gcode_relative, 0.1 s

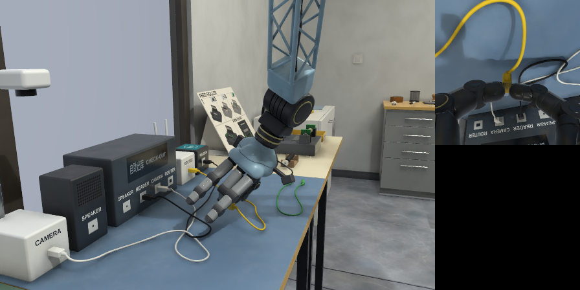R 668 -177 57, 47 -13 -87, 49 86 14, 5, tips 0 -16 158, 30 118 163, 0 12 160, -30 118 163. Camera 603 678 382, 11 -97 -21, -99 -11 -1

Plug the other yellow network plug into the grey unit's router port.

G91 G1 X0.1 Y6.0 Z1.6 A0.2 B-0.1 C3.9 S0.0
